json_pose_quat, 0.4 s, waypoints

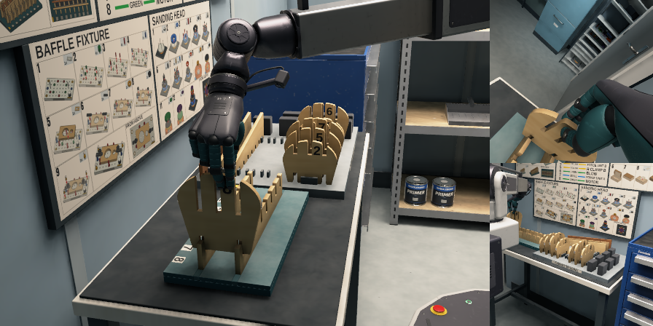R 694 439 190, 3 1 -100, 9 100 2, 4, tips 15 38 121, 23 58 122, 7 57 123, -8 28 64, -17 31 57. Base. Camera 536 1203 518, 15 -92 -36, -99 -15 -4
{"arm": {"position": [0.694, 0.439, 0.190], "rotation": [0.015, 0.046, 0.999, 0.008], "gripper": 0.004, "thumb": [0.015, 0.038, 0.121], "index": [0.023, 0.058, 0.122], "middle": [0.007, 0.057, 0.123], "ring": [-0.008, 0.028, 0.064], "little": [-0.017, 0.031, 0.057]}, "base": [0.000, 0.000, 0.000]}

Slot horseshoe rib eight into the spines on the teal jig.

{"arm": {"position": [0.694, 0.439, 0.178], "rotation": [0.012, 0.046, 0.999, 0.006], "gripper": 0.000, "thumb": [0.017, 0.054, 0.114], "index": [0.022, 0.052, 0.120], "middle": [0.005, 0.044, 0.116], "ring": [-0.008, 0.029, 0.063]}}
